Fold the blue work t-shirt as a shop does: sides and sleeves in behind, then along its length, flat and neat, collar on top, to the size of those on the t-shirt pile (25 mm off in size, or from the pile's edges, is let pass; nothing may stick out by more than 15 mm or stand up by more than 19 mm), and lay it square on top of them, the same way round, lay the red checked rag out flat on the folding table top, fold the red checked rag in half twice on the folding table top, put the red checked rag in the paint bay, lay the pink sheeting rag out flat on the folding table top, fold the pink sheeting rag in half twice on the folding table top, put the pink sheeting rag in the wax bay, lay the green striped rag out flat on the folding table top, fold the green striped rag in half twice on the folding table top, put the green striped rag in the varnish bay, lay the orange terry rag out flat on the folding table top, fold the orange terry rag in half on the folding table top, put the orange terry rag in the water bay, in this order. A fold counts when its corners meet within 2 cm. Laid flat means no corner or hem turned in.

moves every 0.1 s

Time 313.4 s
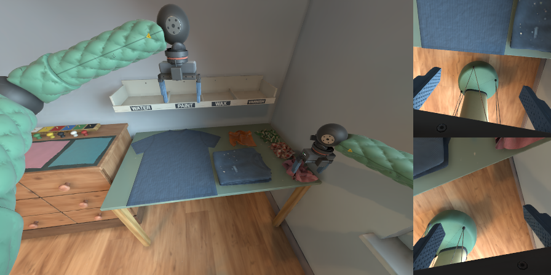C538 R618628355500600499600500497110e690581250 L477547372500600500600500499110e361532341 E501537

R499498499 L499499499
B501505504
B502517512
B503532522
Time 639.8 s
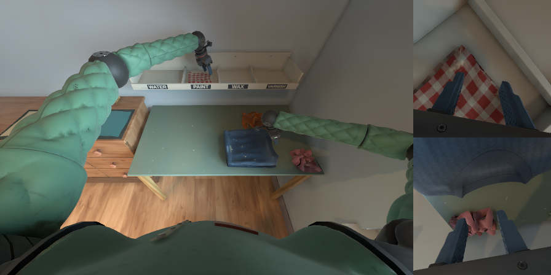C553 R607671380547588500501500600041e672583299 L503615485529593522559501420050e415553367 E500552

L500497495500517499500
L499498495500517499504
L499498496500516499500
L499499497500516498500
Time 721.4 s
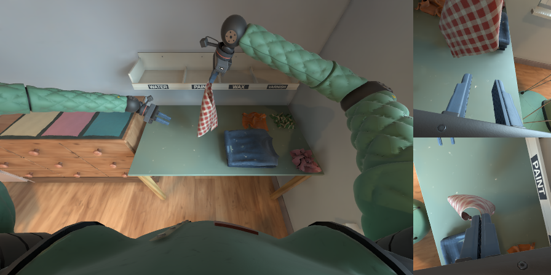C553 R505583403468593519504482598002e635567345 L445643394584553492493496400030e332544315 E500552

hold
hold
hold
hold
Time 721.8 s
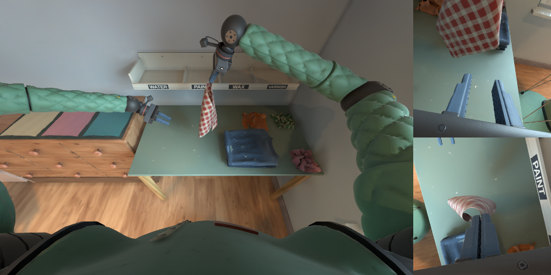C553 R505583403468593519504482598002e635567345 L445643394584553492493496400030e332544315 E500552

hold
hold
hold
hold
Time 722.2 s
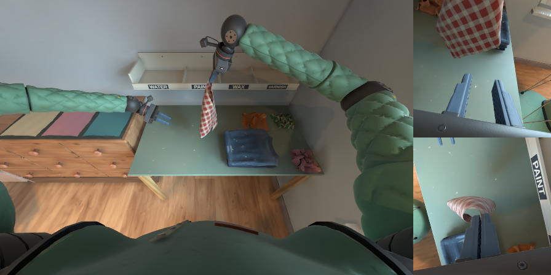C553 R505583403468593519504482598002e635567345 L445643394584553492493496400030e332544315 E500552

hold
hold
hold
hold
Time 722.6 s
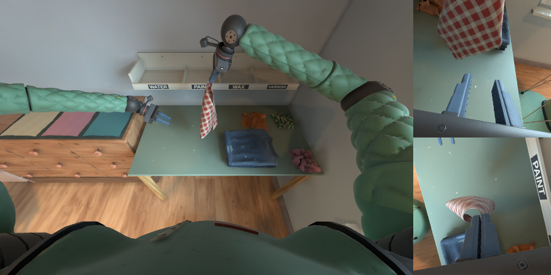C553 R505583403468593519504482598002e635567345 L445643394584553492493496400030e332544315 E500552

hold
hold
hold
R502498499499503501500
R502498499498506501500 L502499499500499500500
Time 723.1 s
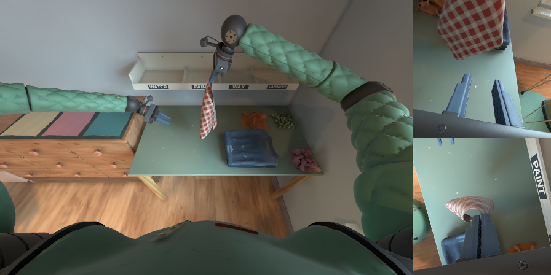C553 R505583403468593519506482598002e635567345 L445643394584553492493496400030e332544315 E500552

R502498499498509501500 L503499499
R501498499497512501500 L503499500
R501499499497513501500 L503499500500499501500
R501499499497513501500 L503499499
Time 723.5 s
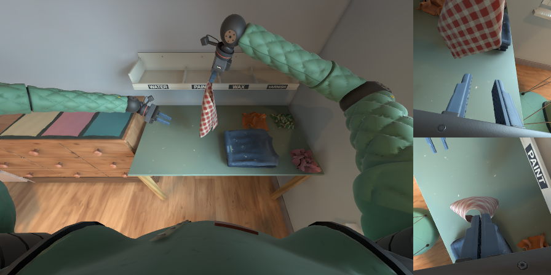C553 R505583403470593520522487597002e634567345 L446643395584554493495496400030e332544316 E500552

R501498498497513501500 L503498499501499500500
R501497499497513501500 L503498499
R501498499497513501500 L503499499
R501498498496513501500 L504499500500499500500
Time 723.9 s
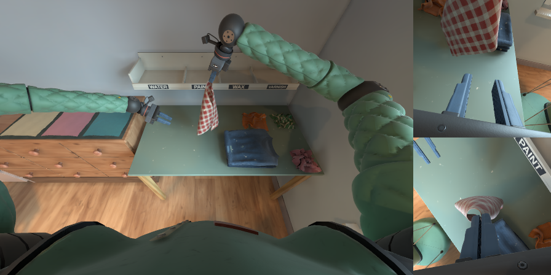C553 R505583403473594521541492591002e633567346 L447643395584554494496496400030e332545316 E500552

R501499498496513501500 L503499501
R501499499497513501500 L503500500
R501498498497514501500e494499504 L503500500
R501497498497513501500 L504499500501499500500
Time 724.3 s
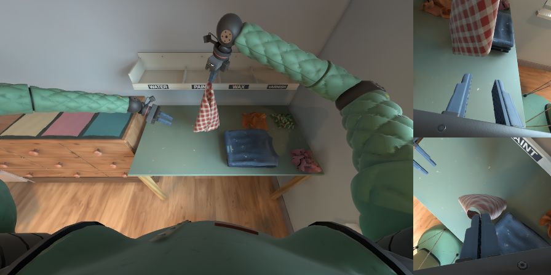C553 R505583403476595521559497581002e632567347 L448644396584553495497496400030e333545316 E500552

R501497498497513501500 L504499500
R501498498497513501500 L503499499500499500500
R502498498497513502500 L503499500
R501498499497513502500 L504499500
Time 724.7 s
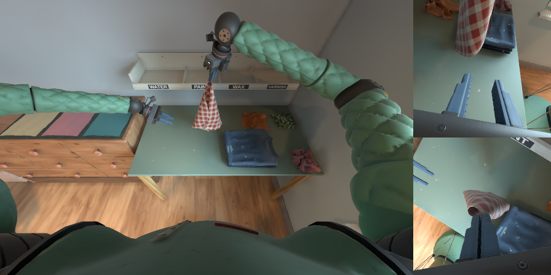C553 R505582403478595521574502568002e631567348 L449644396585553497498497400030e333546317 E500552

R501499499497513502500 L504499500501500500500
R501499499497513502500 L504499500
R501498498497513502500 L504500500501499501500
R501498498498513502500 L505499500
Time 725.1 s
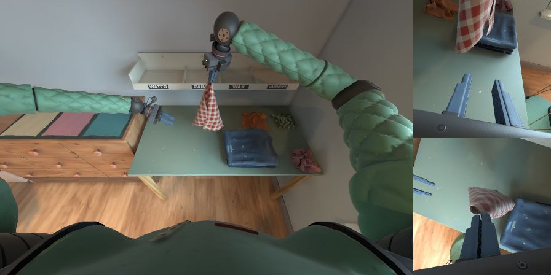C553 R505582404480596521585507552002e629568348 L451645397584554497499498400030e334546318 E500552

R501498499498513503500 L504499499
R501498499497513503500 L504500499501500500500
R502497498497513502500 L504500500
R501497498497513502500 L504500500
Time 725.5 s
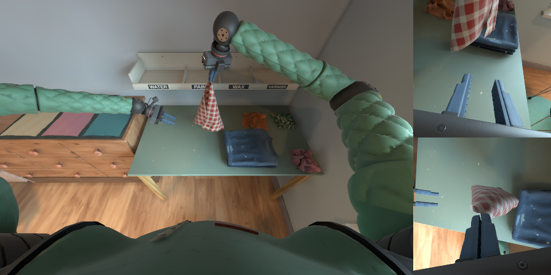C553 R505582404480596521594512533002e628569348 L452645397584554498499499400030e334546318 E500552

R501498498497513502500 L504500500
R502498498497513502500e496502502 L504500500501499500500
R502498498498513503500 L504500500
R501498498498512502500 L504500500
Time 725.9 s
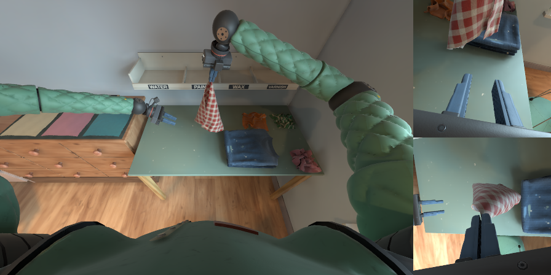C553 R505582404481596521598516513002e628570349 L453646397584554499500499400030e335547319 E500552

R501498499498510502500 L504500500
R501498499498507501500
R502499499499504501500 L502499499
hold
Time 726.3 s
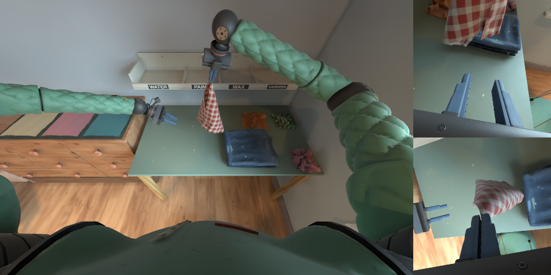C553 R505582404482596520598518501002e627570349 L454647398584554499500499400030e335547320 E500552

hold
R501498498
hold
hold
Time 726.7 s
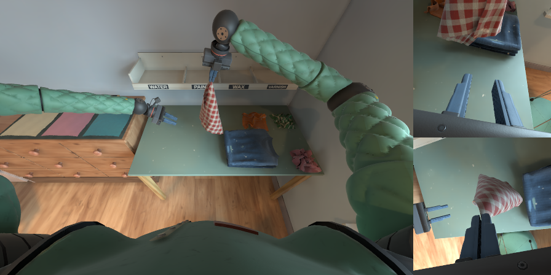C553 R505582404481596520598519501002e627570349 L454647398584554499500499400030e335547320 E500552

hold
hold
hold
hold
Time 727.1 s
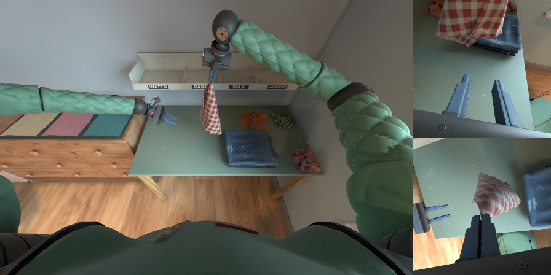C553 R505582404481596520598519501002e627570349 L454647398584554499500499400030e335547320 E500552

hold
hold
hold
hold
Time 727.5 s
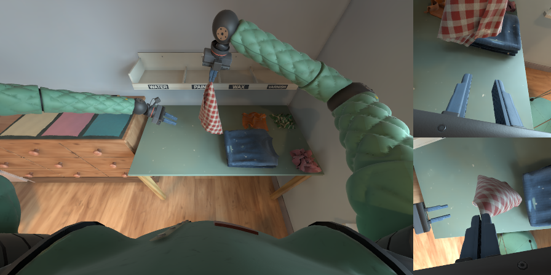C553 R505582404481596520598519501002e627570349 L454647398584554499500499400030e335547320 E500552

hold
hold
hold
hold
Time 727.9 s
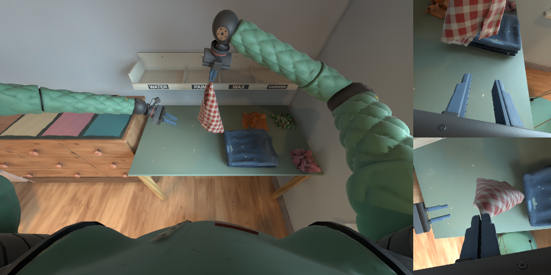C553 R505582404481596520598519501002e627570349 L454647398584554499500499400030e335547320 E500552

hold
hold
hold
hold
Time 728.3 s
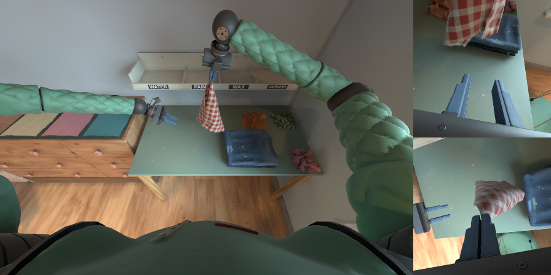C553 R505582404481596520598519501002e627570349 L454647398584554499500499400030e335547320 E500552

hold
hold
hold
hold
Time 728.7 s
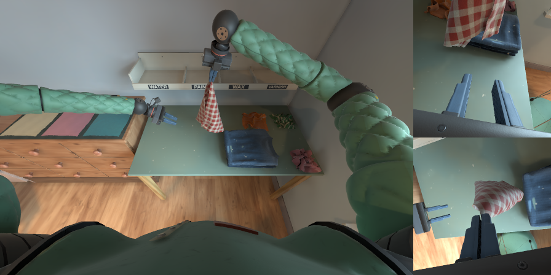C553 R505582404481596520598519501002e627570349 L454647398584554499500499400030e335547320 E500552

hold
hold
hold
hold
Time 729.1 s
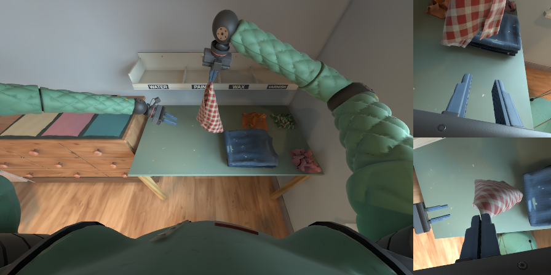C553 R505582404481596520598519501002e627570349 L454647398584554499500499400030e335547320 E500552

hold
hold
hold
hold
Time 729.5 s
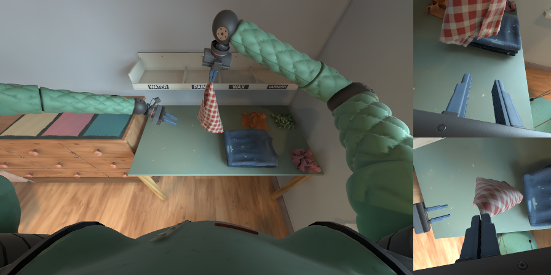C553 R505582404481596520598519501002e627570349 L454647398584554499500499400030e335547320 E500552

hold
hold
hold
hold
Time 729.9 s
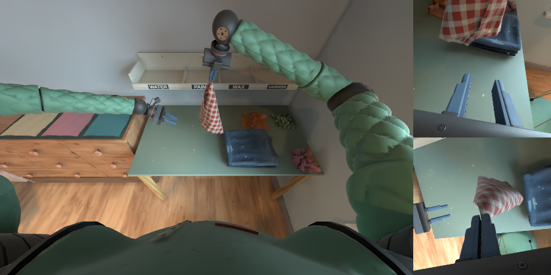C553 R505582404481596520598519501002e627570349 L454647398584554499500499400030e335547320 E500552

hold
hold
hold
hold
hold
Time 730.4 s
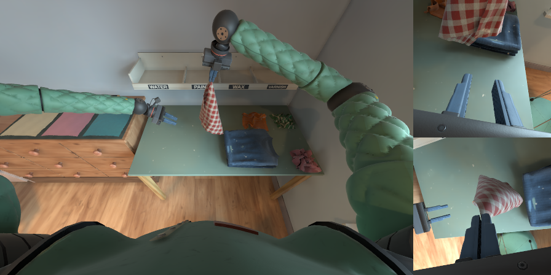C553 R505582404481596520598519501002e627570349 L454647398584554499500499400030e335547320 E500552

L507498505501503500500
L513499512501507499503
L520499518500511499500
L524499522499515499500
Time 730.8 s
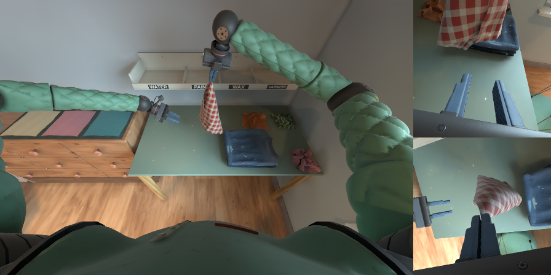C553 R505582404481596520598519502002e628570349 L459647403585553491490500401033e342549327 E500552

L526499520500516500495
L527499515500515500500
L525497510500515499500
L523498507500516499500
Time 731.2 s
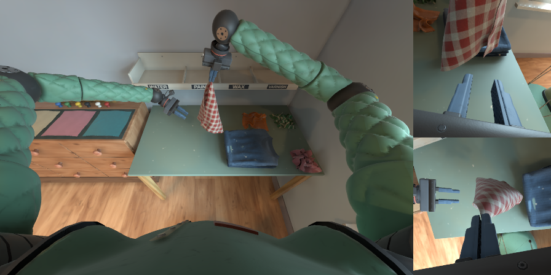C553 R505582403481596520598519501002e627570348 L470647410581552471466500406028e357552340 E500552

L522500504500516499500
L522501501500515499500
L522503497500513499503
L521505494500510500500
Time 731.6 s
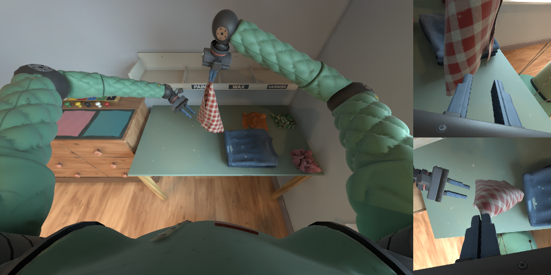C553 R505582403481596520598519501002e627570348 L479648411573550453446500416028e371556349 E500552

L521508490500510500500
L519509488501509500495e531511515
L517509487501507501500
L514507489500505501500
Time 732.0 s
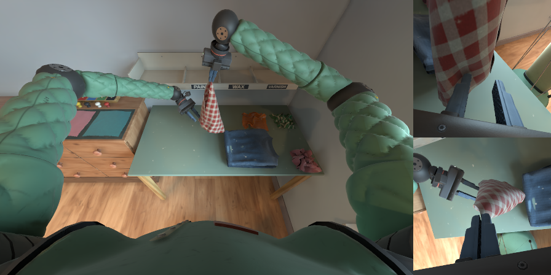C553 R505582403481596520598519501002e626570348 L487652407566551444435500424027e380558354 E500552

L512507490500503500500
L511506490
L509505491
L507505492
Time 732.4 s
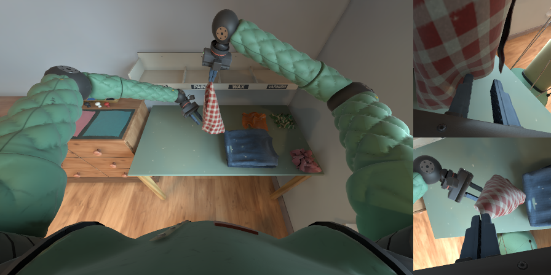C553 R505582403481596520598519501002e626570348 L492656403564551442433500426026e382560355 E500552

L505504493
L503502494
hold
hold
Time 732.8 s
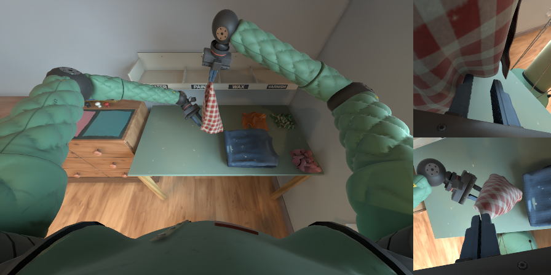C553 R505582403481596520598519501002e626570348 L493657401564551442433500426026e383561355 E500552

hold
hold
hold
hold
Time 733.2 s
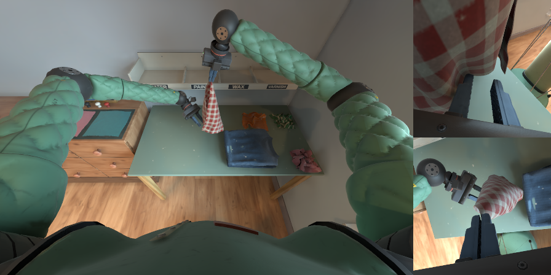C553 R505582403481596520598519501002e626570348 L493657401564551443433500426026e383561355 E500552

hold
hold
hold
hold
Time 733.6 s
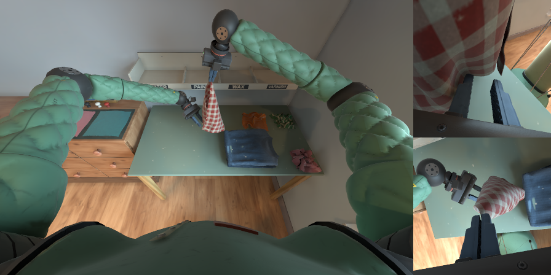C553 R505582403481596520598519501002e626570348 L493657401564551443433500426026e383561355 E500552

hold
hold
hold
hold
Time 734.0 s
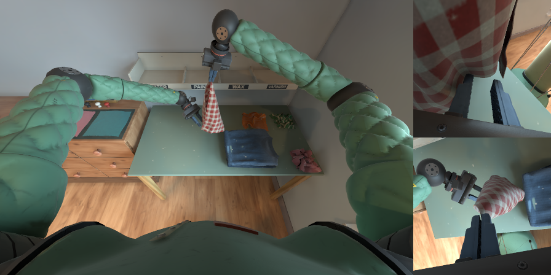C553 R505582403481596520598519501002e626570348 L493657401564551443433500426026e383561355 E500552

hold
hold
hold
hold
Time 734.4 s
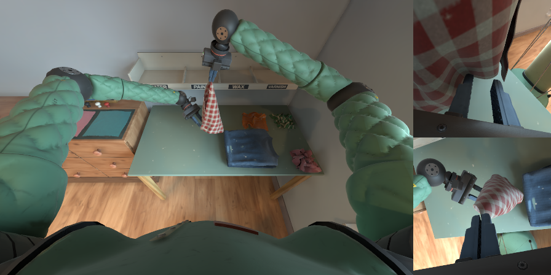C553 R505582403481596520598519502002e626570348 L493657401564551443433500426026e383561355 E500552

hold
hold
hold
hold
R500499498501497499500 L498498499500499500500
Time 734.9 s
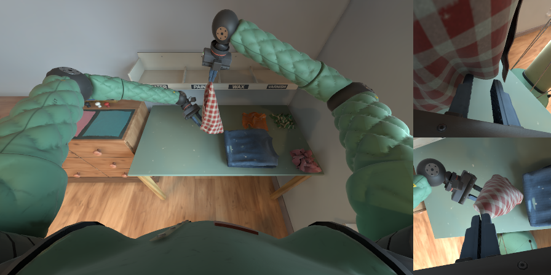C553 R505582403481596520598519502002e626570348 L493657401564551443433500425026e383561355 E500552

R500499499501493498500 L495497499500497500500
R500498499502489498500 L491496499500494500500
R499498499503486497500 L490495499500492500500
R500498498503485497500 L489494500500492500500
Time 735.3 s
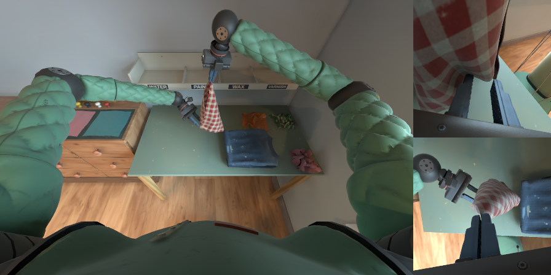C553 R505582403482596520597514520002e627569348 L489656401569551449441500420026e377560352 E500552

R500498498502485497500 L489494500500492500500
R501498499502485497500 L488495499500492500500
R500499499503485497500 L489495499500491500500
R501499499503485498500e499496501 L489494499500488500500
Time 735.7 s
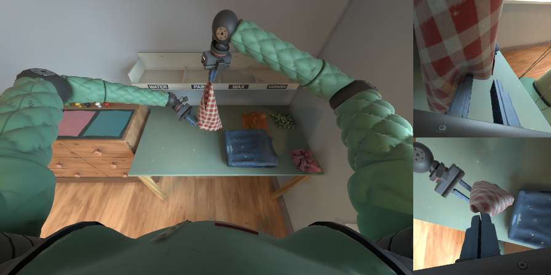C553 R505582403481596519590509543002e627568348 L485654402576550459452500412026e369558348 E500552

R501498499503486498500 L490493497500485500500
R501498499503487498500 L490493494500484500500
R500499498502487498500 L490493492500484500500
R501498499502486497500 L491493491500484500500
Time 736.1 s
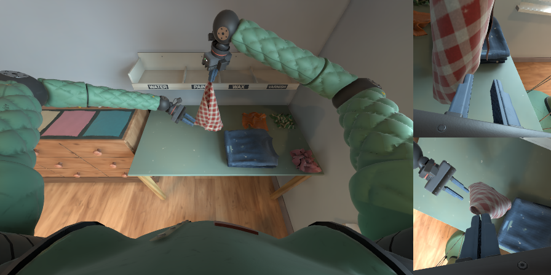C553 R505582403481596519580504560002e629566348 L480652400583550478475500403026e356556340 E500552

R501498499502487497500 L491493490500485500500
R501498499502490498500 L493494491500488500500
R501498500502493499500 L495495493500491500500
R502498500501496500500
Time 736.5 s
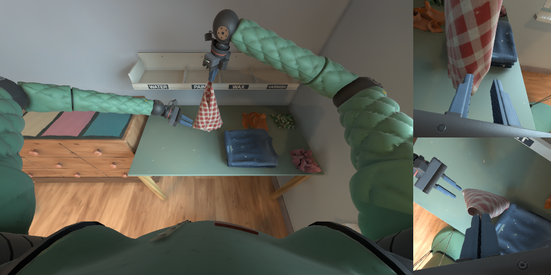C553 R505582404481596519570500571002e629566349 L477650397586550492491500400026e348554333 E500552

hold
hold
hold
hold
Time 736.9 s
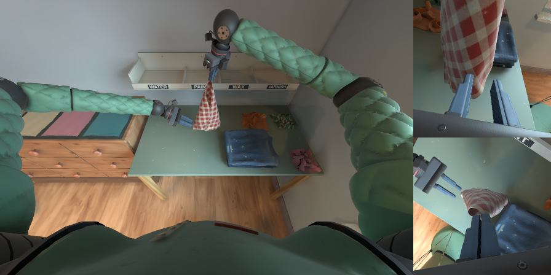C553 R505582404480596519570500571002e629566348 L477650397586550492491500400026e347554332 E500552

hold
hold
hold
hold
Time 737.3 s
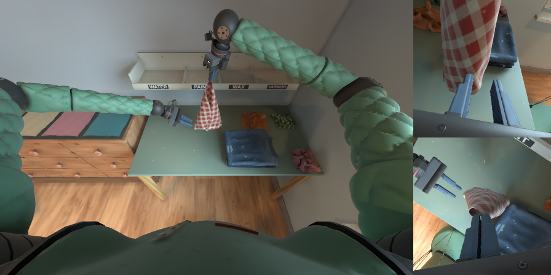C553 R505582404480596519570500571002e629566349 L477650397586550492491500400026e347554332 E500552

hold
hold
hold
hold
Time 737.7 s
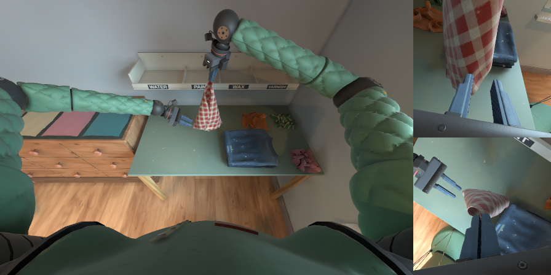C553 R505582404480596519570500571002e629566348 L477650397586550492491500400026e347554332 E500552

hold
hold
hold
hold
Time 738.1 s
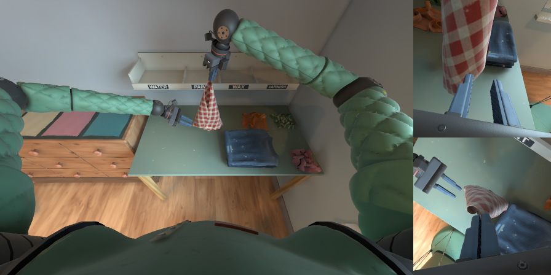C553 R505582404480596519570500571002e629566349 L477650397586550492491500400026e347554332 E500552

hold
hold
hold
hold
hold
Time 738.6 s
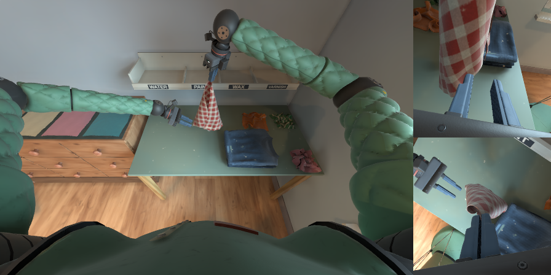C553 R505582404480596519570500571002e629566349 L477650397586550492491500400026e347554332 E500552

hold
hold
hold
hold
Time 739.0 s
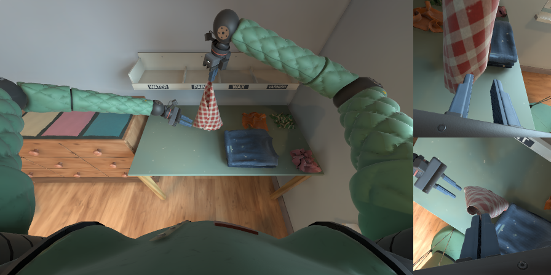C553 R505582404480596519570500571002e629566349 L477650397586550492491500400026e347554332 E500552

hold
hold
hold
hold
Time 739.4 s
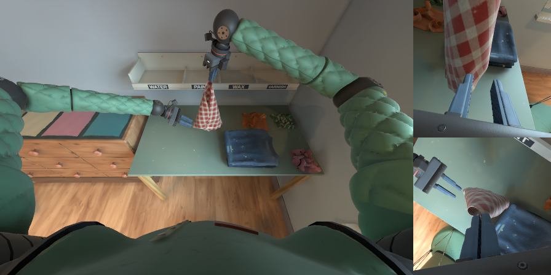C553 R505582404480596519570500571002e629566348 L477650397586550492491500400026e347554332 E500552

hold
hold
hold
hold
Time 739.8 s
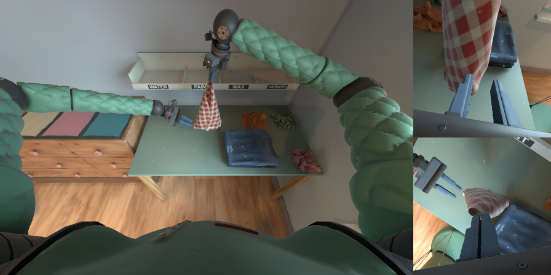C553 R505582404480596519570500571002e629566348 L477650397586550492491500400026e347554332 E500552

hold
hold
hold
hold
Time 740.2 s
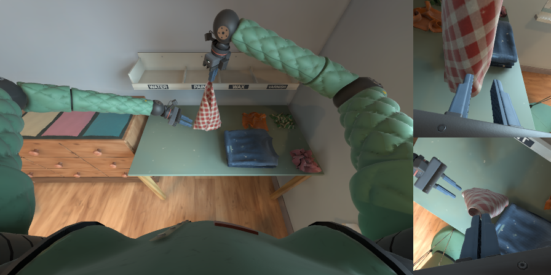C553 R505582404480596519570500571002e629566349 L477650397586550492491500400026e347554332 E500552

hold
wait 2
L501498496501498500500
L501498492501495500500
L501499488500493500500
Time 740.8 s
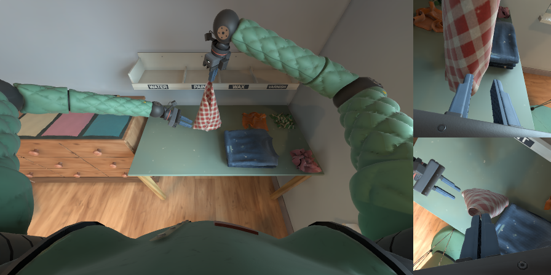C553 R505582403480596519570500571002e629566348 L477650395586550497496501400026e345554330 E500552

L502499486500492500500
L503500487500492500500
L504500489500492500500
L505500489500491500500
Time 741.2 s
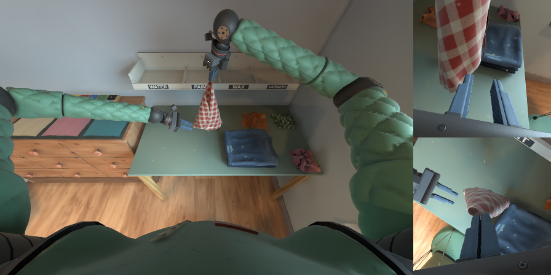C553 R505582404480596519570500571002e629566349 L478651390586550507508500400026e342555327 E500552

R501499499 L505499490500491500500
L506499490500491500500
L508499491500491500500
L511499492500492500500
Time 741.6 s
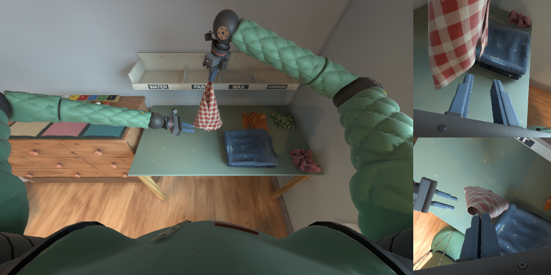C553 R505582404480596519570500571002e629566349 L481651386584550519522500402026e340556325 E500552

L513499493500492500500
L512500495500493500500
L509499496500495500500
hold
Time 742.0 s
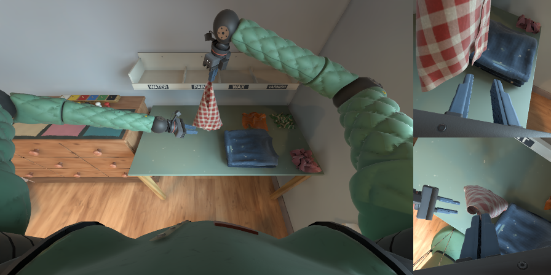C553 R505582404480596519570500571002e629566349 L485651385582550526530500405026e341557326 E500552

hold
hold
L501499498
hold
hold
